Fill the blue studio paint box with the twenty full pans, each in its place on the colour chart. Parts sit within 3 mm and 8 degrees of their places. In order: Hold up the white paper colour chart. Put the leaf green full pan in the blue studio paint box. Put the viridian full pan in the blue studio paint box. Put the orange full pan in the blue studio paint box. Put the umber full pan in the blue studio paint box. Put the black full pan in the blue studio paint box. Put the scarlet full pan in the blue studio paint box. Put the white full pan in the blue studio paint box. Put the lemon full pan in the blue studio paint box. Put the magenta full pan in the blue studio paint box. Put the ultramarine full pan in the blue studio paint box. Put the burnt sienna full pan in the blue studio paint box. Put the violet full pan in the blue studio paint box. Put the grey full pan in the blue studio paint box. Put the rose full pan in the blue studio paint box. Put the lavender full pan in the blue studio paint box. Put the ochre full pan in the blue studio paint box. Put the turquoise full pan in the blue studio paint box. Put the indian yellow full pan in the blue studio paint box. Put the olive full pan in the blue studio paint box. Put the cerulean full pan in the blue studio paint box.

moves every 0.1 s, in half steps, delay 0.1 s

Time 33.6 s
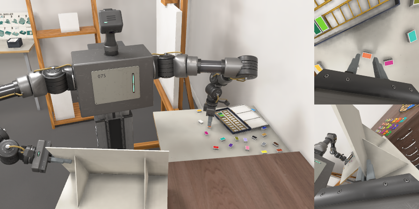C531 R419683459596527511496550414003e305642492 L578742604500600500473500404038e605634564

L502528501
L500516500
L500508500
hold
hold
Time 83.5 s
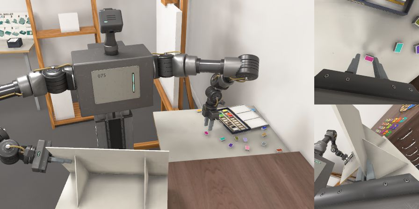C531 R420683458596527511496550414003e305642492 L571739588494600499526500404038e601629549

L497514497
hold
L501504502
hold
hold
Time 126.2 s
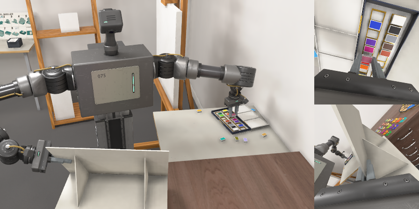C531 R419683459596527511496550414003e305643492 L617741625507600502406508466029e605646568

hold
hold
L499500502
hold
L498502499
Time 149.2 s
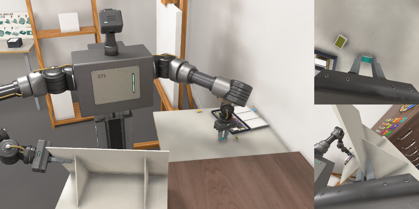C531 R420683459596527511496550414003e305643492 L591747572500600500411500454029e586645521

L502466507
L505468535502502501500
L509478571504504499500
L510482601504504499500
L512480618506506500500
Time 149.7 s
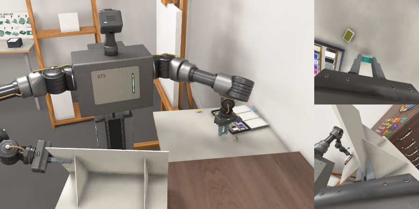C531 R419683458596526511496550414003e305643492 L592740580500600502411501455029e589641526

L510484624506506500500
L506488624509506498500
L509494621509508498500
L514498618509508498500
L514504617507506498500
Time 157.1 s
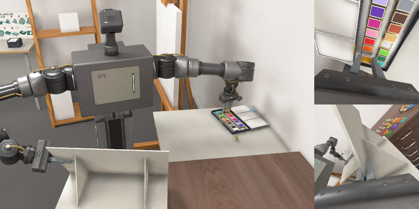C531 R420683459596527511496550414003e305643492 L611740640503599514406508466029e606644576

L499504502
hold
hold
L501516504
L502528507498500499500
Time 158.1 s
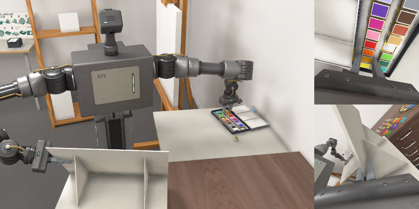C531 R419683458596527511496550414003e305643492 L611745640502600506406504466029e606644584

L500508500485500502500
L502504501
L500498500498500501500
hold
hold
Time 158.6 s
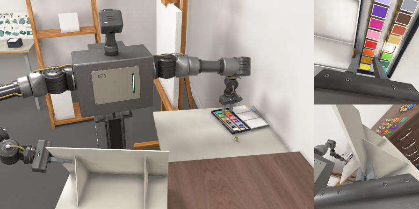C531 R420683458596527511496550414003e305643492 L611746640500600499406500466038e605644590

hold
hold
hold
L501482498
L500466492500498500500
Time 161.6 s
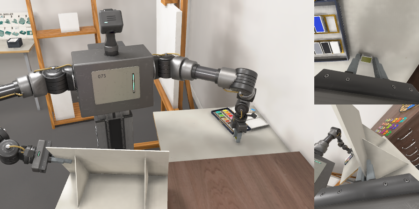C531 R420683459596527511496550414003e305643492 L611747573500600500507500400038e593636532

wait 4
L500500500500500500495
hold
hold
L499474502
L498450506500504500500
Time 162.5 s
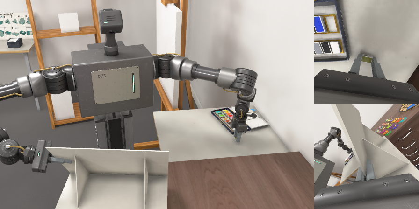C531 R420683459596527511496550414003e305643492 L611746573500600500507500400029e593634531

L494454527501520502500
L490472555503538505500
L490484578503552505500
L486488590505560506500
L484492591505564506500
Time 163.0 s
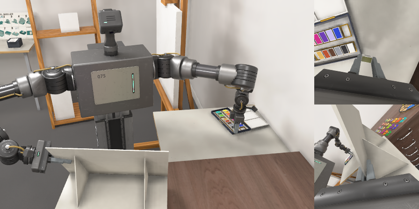C531 R419683458596526511496550414003e305643492 L610738583498600502482502402029e595632535

L483494589507566504500
L486496592508566502500
L489500597508566502500
L487508594506566502500
L486512592506564502500
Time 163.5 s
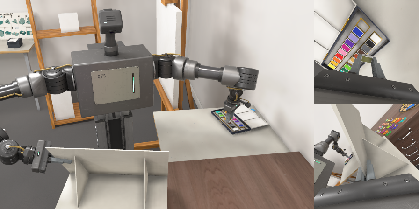C531 R419683458596527511496550414003e305643492 L605736611499599510425506434029e602642551

L488510576506554500500
L490510555506540500500
L494514529504522499500
L496516507
L498512499500502500500
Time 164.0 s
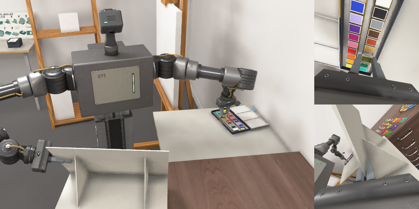C531 R420683459596527511496550413003e305643492 L603740626503599514407508465029e604646560

hold
hold
hold
L499502498
L501508498498502499500
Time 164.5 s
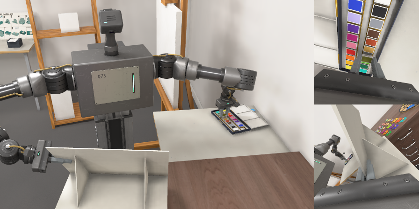C531 R420683459596527511496550414003e305643492 L603741625503599514406508466029e604647560

L501518502
L503524505
L501518498
L496506491498500499500
L496506493487500502500
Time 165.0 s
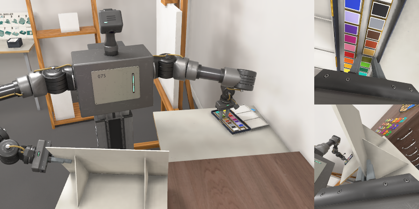C531 R419683459596527511496550413003e305643492 L603745625504599513406508467029e604649562

L499508498477500506515
L500508500477500506509
L500506500484500504500
hold
L500504500
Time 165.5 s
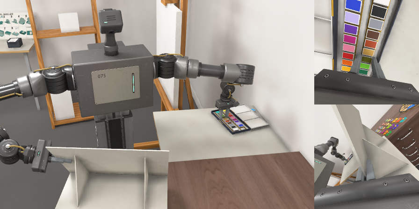C531 R419683459596527511496550413003e305643492 L603746625501600499406500466030e605647573

hold
hold
hold
hold
hold
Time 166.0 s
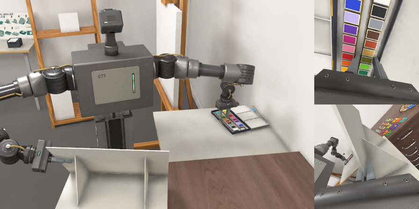C531 R420682459596527511496550413003e305643492 L603746625501600499406500466038e605647573

hold
hold
L502484501
L506470502500504500505
L520472510504518501500
L538482521508536502500
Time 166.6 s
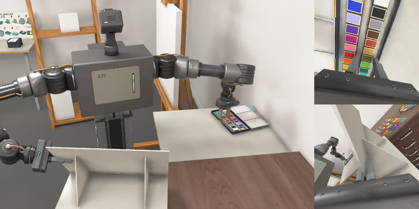C531 R420683459596527511496550413003e305643492 L604742626500600500405500469038e605646572

L554488530510550503500
L563488535512558501500
L565488535513560499500
L565490533513560498500
L568490532514562496500
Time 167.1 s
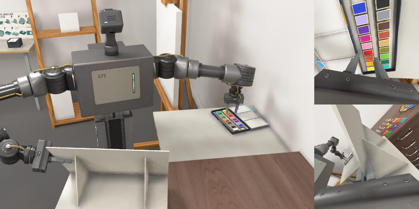C531 R420682459596527511496550413003e305643492 L617739633501600509401500512043e605648572

L568494530512562493500
L571496529510562493500
L570498531511560491500
L572498533511560491500
L572500531510562488500
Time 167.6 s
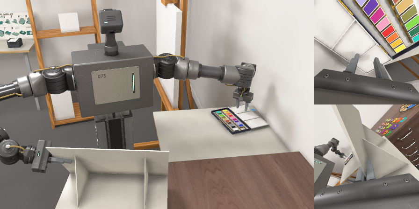C531 R420683459596527511496550414003e305643492 L638738642515598516427500568043e605651579

L571504529508560488500
L569508526506558487500
L560508522503550488500
L544508519503540490500
L524510511502522494500
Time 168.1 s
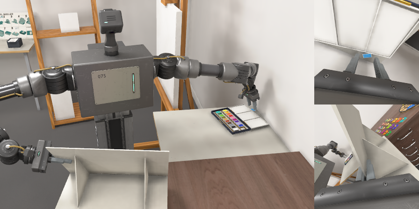C531 R420682459596527511496550413003e305643492 L655739648531595510470500595043e604652594

L509512505
L502510499
hold
hold
hold
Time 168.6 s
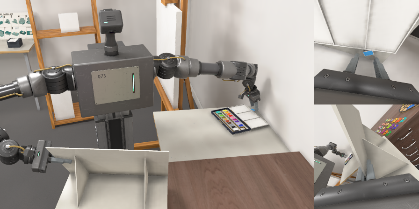C531 R420683458596527511496550414003e305643492 L658741649533594508476500597043e604652597

L497514503
L499526504e496476528
L501526504e496460543
L498520499e496468534
L496514499e497484518
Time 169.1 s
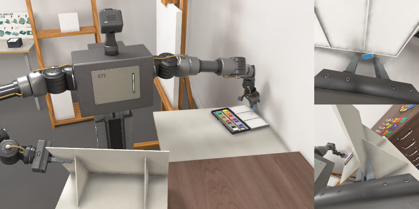C531 R420683459596527511496550413003e305642492 L657746650533594508476500597043e603646603

hold
hold
hold
L499500502500500500487
hold
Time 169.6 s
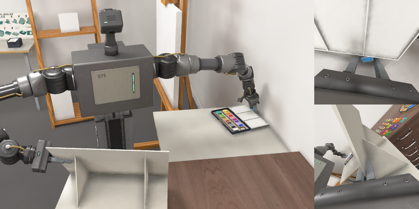C531 R420683458596527511496550414003e305642492 L657747650533594508476500597043e602646604

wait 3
L500500500500500500495
hold
hold
L498474499
L496450499500496500500
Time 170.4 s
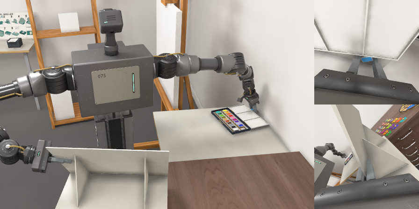C531 R420682459596527511496550413003e305642492 L657745650533594508476500597034e603646602

L490460491500480500500
L481482486500460500500
L471494485500444500500
L465496484500434500500
L464496481500432500500
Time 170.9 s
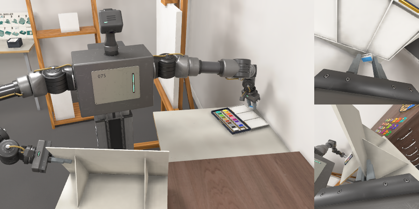C531 R420683459596527511496550414003e305642492 L651739647528594520441500581034e606645585

L462494479500432500500
L463494477500432500500
L463494477500430500500
L463498477499430502500
L463500477499430502500e501478484
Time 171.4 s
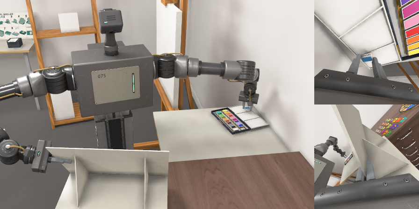C531 R420683458596527511496550414003e305642492 L641738641510594533404500529034e606641572

L465500475500432500500e501474490
L467498472500432500500e499474496
L465496469500430500500e501474498
L466496467500432500500e501472504
L468498468500432500500
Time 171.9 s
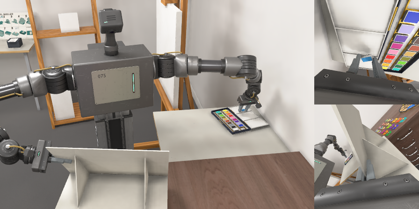C531 R420683458596527511496550414003e305642492 L632737633489594532406501466034e606634571

L471498464499432502500
L474498461499430502500
L478496460500430500500
L481498457500432500500
L484500456500432500500
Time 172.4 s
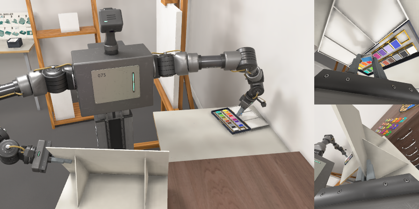C531 R420683459596527511496550414003e306642492 L626737623473594521440500420034e606629576

L488500455498432499500
L492502454498430499500
L499504452500430500500
L506504452500430500500
L513504454500432500500
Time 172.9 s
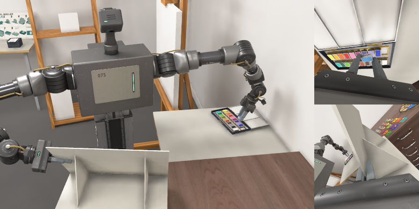C531 R420683459596527511496550413003e306642492 L624737611466594500500500400034e605624586

L519504456500432500500
L522504459500430500500
L526504462498430499500
L527504464498432499500
L531504465500432500500e496504515
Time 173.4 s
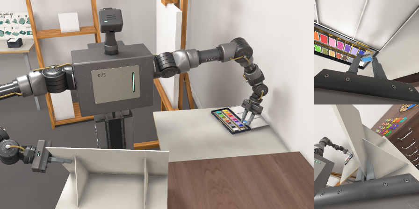C531 R420683459596527511496550414003e306642492 L629738600473594479560500420034e604624596

L535504466500430500500e498508506
L537504471500430500500e500508500
L539502474500432500500e500502500
L538502476500432500500e500498500
L540502478501430498500e500494500
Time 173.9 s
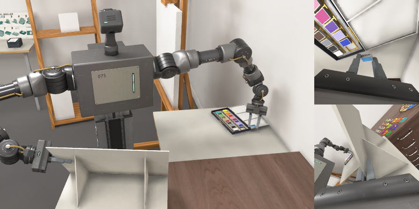C531 R420682459596527511496550413003e305642492 L640739591492594467598501478034e603626599

L542504479501432498500e500494492
L534504483500444500500e503502488
L526506489500456500500
L514512494500476500500
L505516497
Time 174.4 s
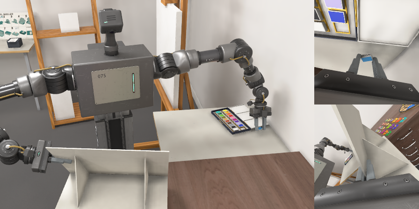C531 R420683458596527511496550414003e305642492 L648741586508594467597500524034e604626597

hold
L498504499501500498500
L498500499
L498498499500500500500
L500500500
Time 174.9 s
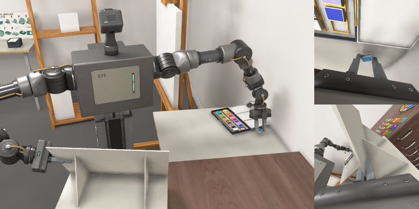C531 R420683458596527511496550414003e305642492 L648743586508594467597500524034e604627598

L501514502
L501526502500500500514
L499522502500500500509
L502510501
hold
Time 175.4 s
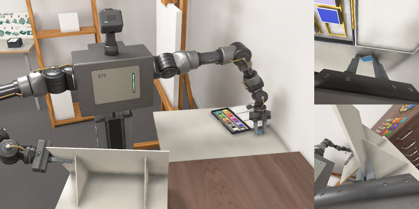C531 R420682459596527511496550413003e305642492 L648747587508594467597500524043e604630599

hold
hold
hold
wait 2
L500472500
L501448498500498500495
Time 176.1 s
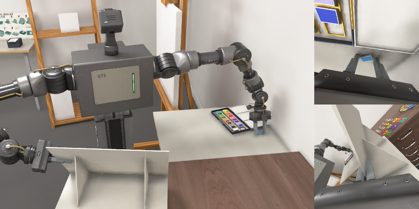C531 R420683459596527511496550414003e305642492 L648746587508594467597500524043e604629599

L501458498508486502500
L498486501515474506500
L499500504522464509500
L498502506526458512500
L498500506525454514500
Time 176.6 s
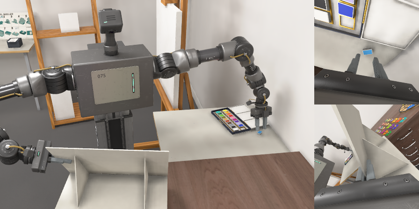C531 R420683459596527511496550414003e305642492 L648740587509598481590500544038e604620591

L494498505523454515500
L495498503519464514500
L497500503513472512500
L499506502508484509500
L499512502
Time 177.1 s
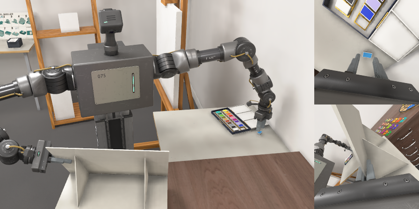C531 R420683458596527511496550414003e305642492 L647740588501600499571500570038e604620587

L499510502
hold
hold
hold
L502518501
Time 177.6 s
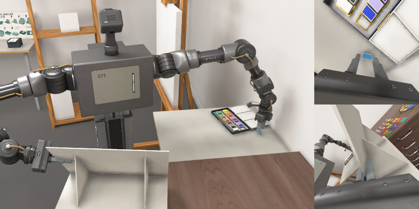C531 R420683459596527511496550414003e305642492 L647741588500600500570500572038e604622586

L502534501
L501532502
L501518502
hold
hold
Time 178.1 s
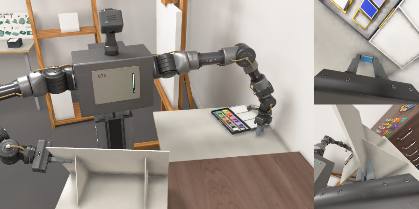C531 R420682459596527511496550414003e305642492 L648747588500600500570500572038e605627588

L500498500500500500487
hold
hold
hold
hold
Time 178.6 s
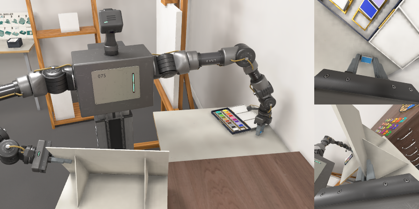C531 R420683459596527511496550414003e305642492 L648747588500600500570500572038e605627588

hold
hold
L500500500500500500495
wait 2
L498472499
L496448501499504498500
L474454511497516495500
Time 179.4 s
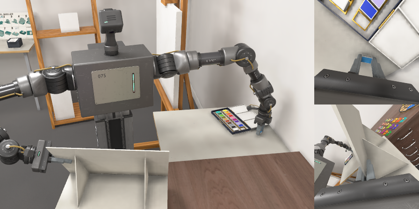C531 R420682459596527511496550414003e305642492 L648744588500600500570500571029e604622587

L449478527498530491500
L429492536495544488500
L422498538493550488500
L429504536493544488500
L445510530495532490500
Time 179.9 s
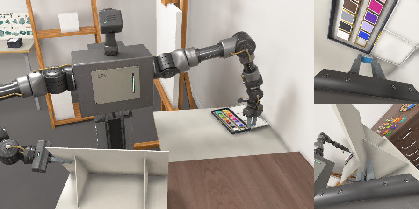C531 R420683459596527511496550414003e305642492 L632739596509599495590494544029e602612587

L468514518497518497500
L488516507498506499500
L498512501
hold
hold
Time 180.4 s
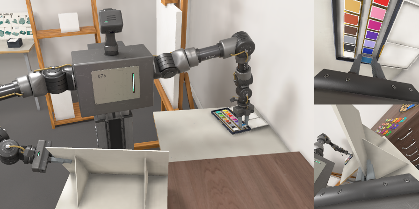C531 R420683459596527511496550414003e305642492 L626742599512599491594492534029e603614589

hold
L499500498502500501500
L497506497
L499516496
L502524499
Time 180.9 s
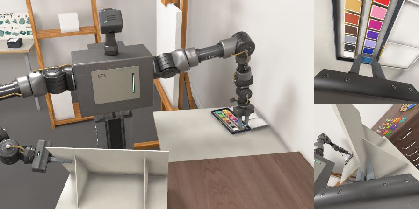C531 R420683458596527511496550414003e305642492 L626743598511599492594492534029e603615589

L499518502
L492506506501500502500
L493508504508500509500
L495508503513498518515
L496508501513498518509
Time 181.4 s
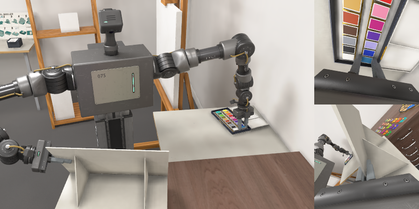C531 R419683459596527511496550414003e305642492 L626745598507600496594494533029e603617588

L498506499509500513500
hold
hold
hold
hold
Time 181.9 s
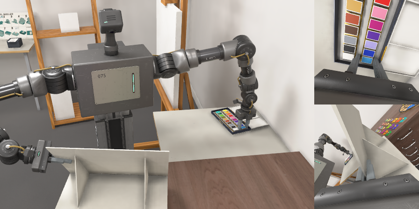C531 R420683459596527511496550414003e305642492 L626746598500600501594500534038e604618587

hold
hold
L498482499
L498460499500500500532
L504436501
L513420504
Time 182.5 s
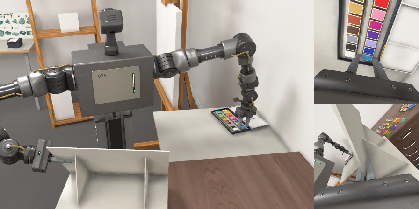C531 R420683459596527511496550413003e305642492 L626739598500600501594500534051e602611584

L523402507
L530392511e470424489
L534386512
L536384512e467436484
L538382513e469444478
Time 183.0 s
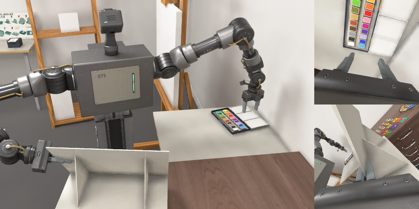C531 R420683459596527511496550414003e305642492 L633713600500600501594500534070e596596580

L538384513e472452490
L541384516e474460495
L542384520e475464507
L546386520
L549390518
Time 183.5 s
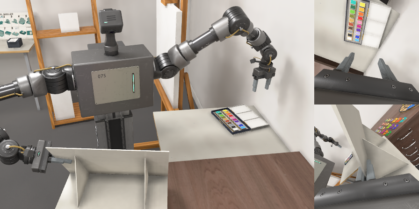C531 R420683458596527511496550414003e305642492 L645678605500600501594500534070e587581580

L546406515
L536432511
L521464506
hold
hold
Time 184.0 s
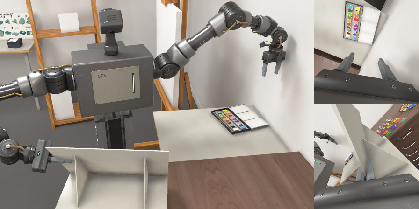C531 R420683459596527511496550414003e305642492 L652663607499600501594500534070e585579587

hold
hold
hold
B500500503
B500500513
B500500529
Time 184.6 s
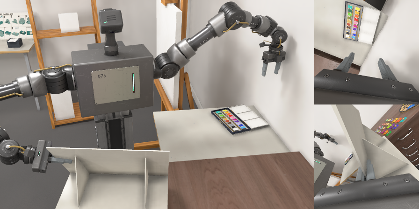C531 R421683458596527512497550413003e307642490 L652663610500600501594500535070e585579589

L501500504 B500500544
R505496504 B500500556
L502502505 B500500564
R502498501 L500500504500498500500 B500500571
R500498500 B500500573
